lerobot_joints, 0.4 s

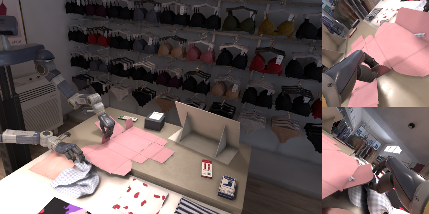R joints 28 37 -74 70 -52 -39 92, 687 -107 44, 72 -2 -69, 69 -1 72, 30, tips 15 23 124, 24 68 126, 6 68 125, -10 41 66, -21 39 60. L joints 15 45 -34 71 17 -72 12, 648 151 52, 0 0 -100, -99 11 0, 0, tips 15 -39 123, 25 -51 126, 7 -52 125, -10 -43 56, -22 -42 51. Torso joints 610. Base. Camera 1460 -783 820, -40 82 -41, 88 46 7
{"right_j1.pos": 28.1, "right_j2.pos": 36.8, "right_j3.pos": -74.1, "right_j4.pos": 70.2, "right_j5.pos": -52.0, "right_j6.pos": -38.6, "right_j7.pos": 92.1, "right_grip.pos": 31, "right_thumb_x.pos": 15.3, "right_thumb_y.pos": 23.3, "right_thumb_z.pos": 124.1, "right_index_x.pos": 23.8, "right_index_y.pos": 67.5, "right_index_z.pos": 125.6, "right_middle_x.pos": 6.2, "right_middle_y.pos": 68.4, "right_middle_z.pos": 125.0, "right_ring_x.pos": -9.9, "right_ring_y.pos": 40.5, "right_ring_z.pos": 65.8, "right_little_x.pos": -21.0, "right_little_y.pos": 39.1, "right_little_z.pos": 59.7, "left_j1.pos": 15.4, "left_j2.pos": 45.3, "left_j3.pos": -34.0, "left_j4.pos": 70.5, "left_j5.pos": 17.1, "left_j6.pos": -72.1, "left_j7.pos": 12.2, "left_grip.pos": 0, "left_thumb_x.pos": 14.9, "left_thumb_y.pos": -39.4, "left_thumb_z.pos": 123.4, "left_index_x.pos": 24.9, "left_index_y.pos": -51.5, "left_index_z.pos": 125.5, "left_middle_x.pos": 6.6, "left_middle_y.pos": -51.6, "left_middle_z.pos": 125.1, "left_ring_x.pos": -9.8, "left_ring_y.pos": -43.0, "left_ring_z.pos": 55.6, "left_little_x.pos": -21.8, "left_little_y.pos": -41.5, "left_little_z.pos": 51.0, "t1.pos": 609.6, "forward.pos": 0.0, "left.pos": 0.0, "turn_left.pos": 0.0}

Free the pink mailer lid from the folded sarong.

{"right_j1.pos": 28.1, "right_j2.pos": 36.8, "right_j3.pos": -74.2, "right_j4.pos": 70.2, "right_j5.pos": -51.9, "right_j6.pos": -38.6, "right_j7.pos": 92.0, "right_grip.pos": 17, "right_thumb_x.pos": 15.4, "right_thumb_y.pos": 29.5, "right_thumb_z.pos": 124.2, "right_index_x.pos": 23.8, "right_index_y.pos": 58.2, "right_index_z.pos": 124.8, "right_middle_x.pos": 6.2, "right_middle_y.pos": 61.9, "right_middle_z.pos": 125.0, "right_ring_x.pos": -10.0, "right_ring_y.pos": 40.5, "right_ring_z.pos": 65.3, "right_little_x.pos": -21.5, "right_little_y.pos": 39.0, "right_little_z.pos": 59.3, "left_j1.pos": 15.4, "left_j2.pos": 45.3, "left_j3.pos": -34.0, "left_j4.pos": 70.5, "left_j5.pos": 17.1, "left_j6.pos": -72.1, "left_j7.pos": 12.2, "left_grip.pos": 0, "left_thumb_x.pos": 14.8, "left_thumb_y.pos": -64.1, "left_thumb_z.pos": 111.5, "left_index_x.pos": 20.2, "left_index_y.pos": -39.0, "left_index_z.pos": 120.5, "left_middle_x.pos": 4.8, "left_middle_y.pos": -40.2, "left_middle_z.pos": 118.1, "left_ring_x.pos": -9.9, "left_ring_y.pos": -43.2, "left_ring_z.pos": 55.2, "left_little_x.pos": -21.4, "left_little_y.pos": -41.5, "left_little_z.pos": 51.0, "t1.pos": 609.6, "forward.pos": -0.2, "left.pos": 0.1, "turn_left.pos": 0.0}
